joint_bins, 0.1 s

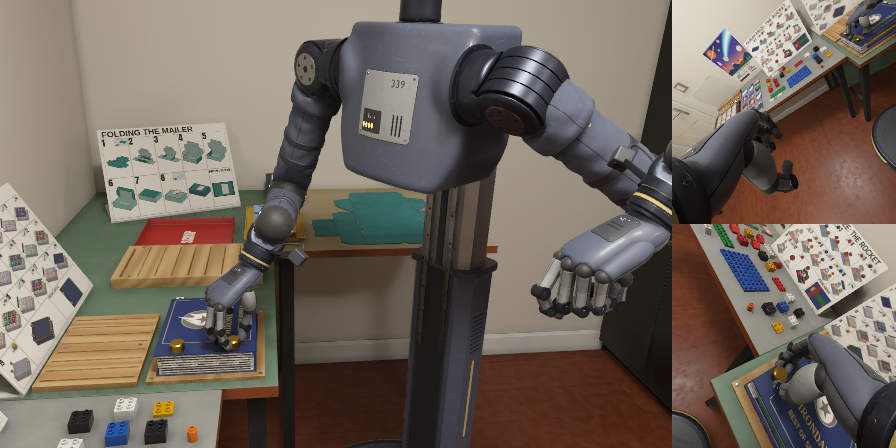R joints -2 26 -44 122 -12 -77 53, 377 -109 71, 0 1 -100, 100 -2 0, 17, tips 15 31 124, 25 63 125, 6 62 125, -10 43 56, -22 42 51. L joints -47 34 73 135 93 -90 -33, 229 434 303, 0 0 -100, -88 48 0, 22, tips 16 -21 107, 17 -73 108, 6 -44 74, -10 -40 66, -21 -39 60. Torso joints 809. Base. Camera 823 685 631, -61 -71 -35, -76 65 2

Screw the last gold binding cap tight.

126 118 129 124 114 117 142 5 128 128 128 128 128 128 128 128 128 128 128 128 128 128 128 128 128 128 128 127 128 128 58 128 128 128 128 128 128 128 128 128 128 128 128 128 128 128 129 128 128 128
